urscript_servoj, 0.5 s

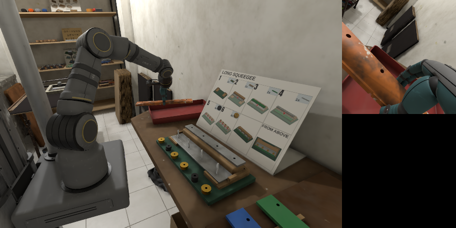R joints -62 30 -30 92 56 43 -73, 416 379 955, 0 -1 -100, 25 97 -1, 46, tips 14 10 105, 17 68 105, 4 69 105. Torso joints 527. Base. Camera 204 -505 1280, 24 88 -40, 96 -29 -5
servoj([-1.0752, 0.5284, -0.5175, 1.5974, 0.9777, 0.7580, -1.2680])
rq_move(109)
set_thumb([0.014, 0.010, 0.105])
set_index([0.017, 0.068, 0.105])
set_middle([0.004, 0.069, 0.105])
set_torso([0.527])
set_base([0.000, 0.000, 0.0000])

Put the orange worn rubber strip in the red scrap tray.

servoj([-0.8186, 0.9680, -0.4657, 0.9473, 1.0072, 0.9602, -1.1766])
rq_move(156)
set_thumb([0.014, 0.038, 0.098])
set_index([0.016, 0.049, 0.101])
set_middle([0.004, 0.059, 0.103])
